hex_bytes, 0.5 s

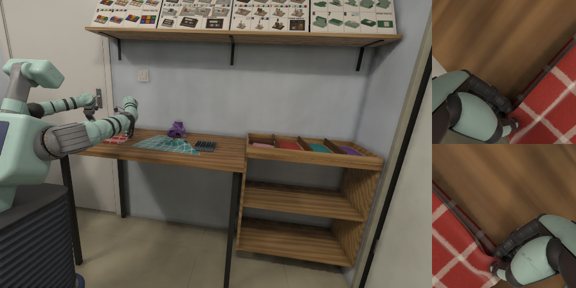R -535 336 1281, -9 77 -63, 11 64 76, 0, tips 13 35 103, 18 46 105, 3 46 104. L -788 335 1319, -10 77 -63, -13 -63 -76, 0, tips 13 -35 103, 18 -47 105, 4 -48 105. Base. Camera 1158, 2 27 96, 100 -6 0

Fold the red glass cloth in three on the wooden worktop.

8068077EB7047FA7F1D1B7F977981880387781780284F8078077FA7EA8FA80280AD107F08808268057A08147F37BE80D800800800
